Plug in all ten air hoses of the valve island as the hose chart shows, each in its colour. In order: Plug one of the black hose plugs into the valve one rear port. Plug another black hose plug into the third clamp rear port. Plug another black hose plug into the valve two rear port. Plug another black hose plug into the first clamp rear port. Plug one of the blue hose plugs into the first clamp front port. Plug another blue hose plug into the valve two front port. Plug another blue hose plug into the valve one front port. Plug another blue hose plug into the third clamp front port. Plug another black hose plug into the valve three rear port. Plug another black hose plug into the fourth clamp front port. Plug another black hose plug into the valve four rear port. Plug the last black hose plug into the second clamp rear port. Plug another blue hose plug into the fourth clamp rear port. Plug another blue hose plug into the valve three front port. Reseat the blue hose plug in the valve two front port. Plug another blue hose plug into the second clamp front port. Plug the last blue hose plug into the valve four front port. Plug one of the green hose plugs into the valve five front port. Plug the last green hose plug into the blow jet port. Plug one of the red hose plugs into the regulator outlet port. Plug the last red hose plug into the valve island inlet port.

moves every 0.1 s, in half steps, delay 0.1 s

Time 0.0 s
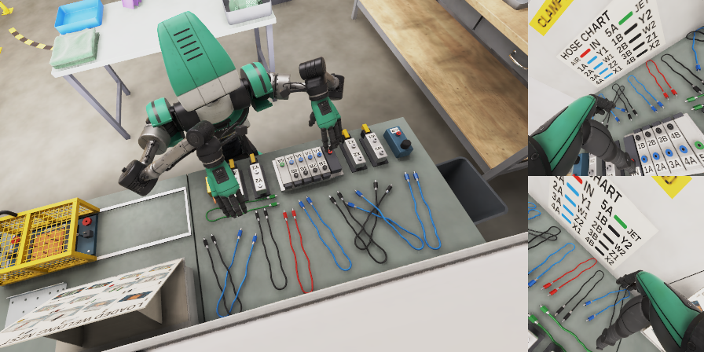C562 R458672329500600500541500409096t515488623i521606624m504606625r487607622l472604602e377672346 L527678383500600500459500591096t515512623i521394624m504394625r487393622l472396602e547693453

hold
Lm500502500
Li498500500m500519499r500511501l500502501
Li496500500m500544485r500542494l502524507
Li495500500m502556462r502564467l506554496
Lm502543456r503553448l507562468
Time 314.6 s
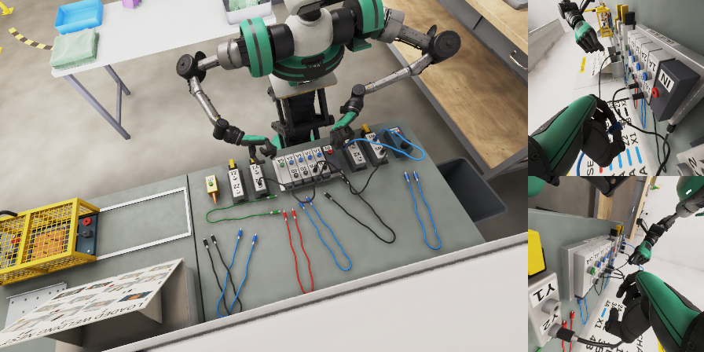C562 R481709378544546423587500550010t518529606i517565607m507543574r490540566l479539559e402675474 L552709391520540411596512527002t518466606i518443608m507455562r490457556l478458551e642668465

L437516529479520483500
L429516513481518484500e463536443
L417518497486512487500
L411518484490508492500
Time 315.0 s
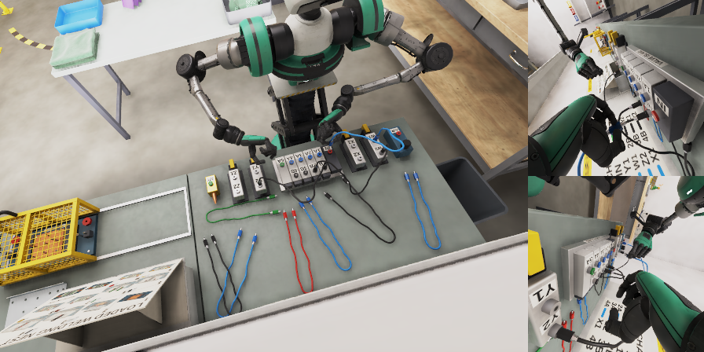C562 R481710378544546423587500550010t518529606i517565607m507543574r490540566l479539559e402676474 L538712395511525404599503513002t518466606i518443608m507455562r490457556l478458551e635675455

L419524481492506496500e432538437
L436532486492506496500
L467534494
L490532500
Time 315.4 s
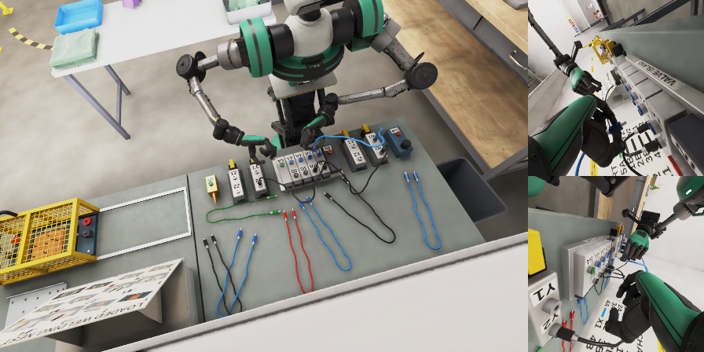C562 R481709378544546423587500550010t518529606i517565607m507543574r490540566l479539559e402675474 L524716392509519402600501509002t518466606i518443608m507455562r490457556l478458551e625681447

L501518502
hold
L500500500
hold
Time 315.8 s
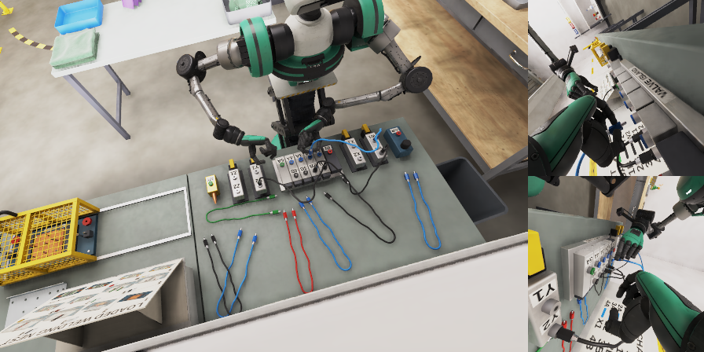C562 R481709378544546423587500550010t518529606i517565607m507543574r490540566l479539559e402675474 L523720392508519402600500508002t518466606i518443608m507455562r490457556l478458551e624684447

hold
hold
hold
L500500500
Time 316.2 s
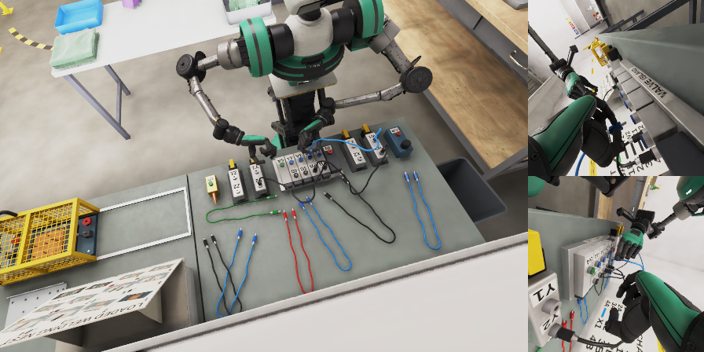C562 R481709378544546423587500550010t518529606i517565607m507543574r490540566l479539559e402675474 L523720392508519402600500508002t518466606i518443608m507455562r490457556l478458551e624684447

hold
L500502500502500499500
L502506499505500497500
L502508499507500495500
L502510499508500497500
L502508499506500498500
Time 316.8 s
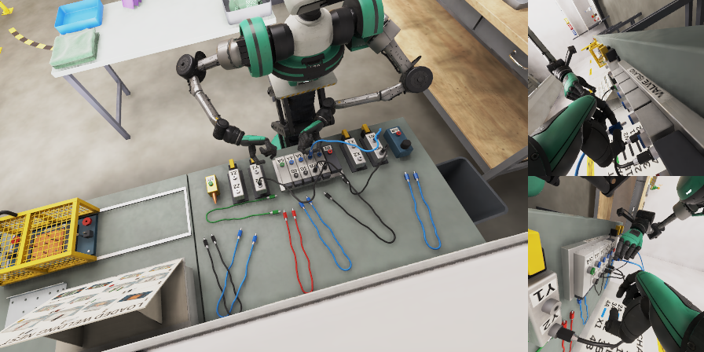C562 R481709378544546423587500550010t518529606i517565607m507543574r490540566l479539559e402675474 L523722391509522403600498508002t518466606i518443608m507455562r490457556l478458551e624683446

L502508499
L500506500
L500508500
L500508500
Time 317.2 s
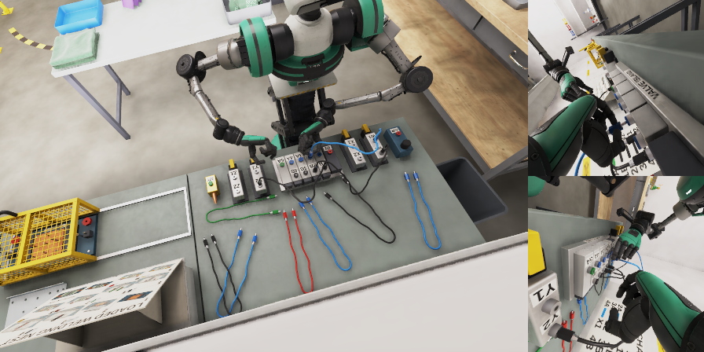C562 R481709378544546423587500550010t518529606i517565607m507543574r490540566l479539559e402675474 L523723391509524403600497508002t518466606i518443608m507455562r490457556l478458551e623683446

L500508500
L500508500
L502508499
L502508499
